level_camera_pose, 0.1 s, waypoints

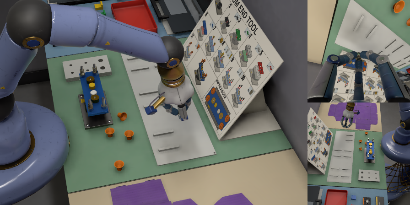R 68 964 982, 15 97 21, -28 -16 95, 9, tips 0 -12 146, 11 6 147, -11 6 146. Base. Camera 1092, 0 69 73, 100 0 0
R517741495515597521472484595009t500500500i500500500m500500500 B500500500

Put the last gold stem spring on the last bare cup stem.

R511740498515596523472481594000t500503499i496497498m504498498
